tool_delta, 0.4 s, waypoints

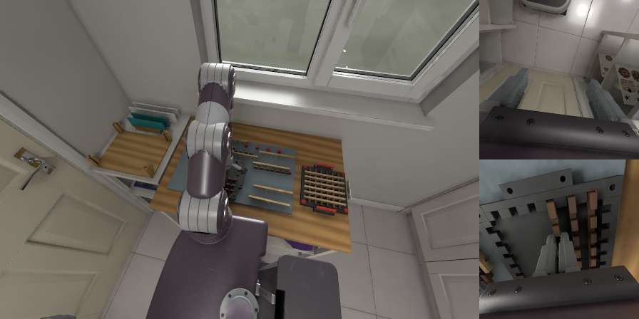R -69 798 401, -4 100 1, -21 0 -98, 8. L -463 641 -148, 0 100 0, -18 0 -98, 94. Base. Head -80 58. Camera 846, 0 85 53, 100 0 0

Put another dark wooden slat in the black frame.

R501500505500504500492 L499500500500500500500 B500500500
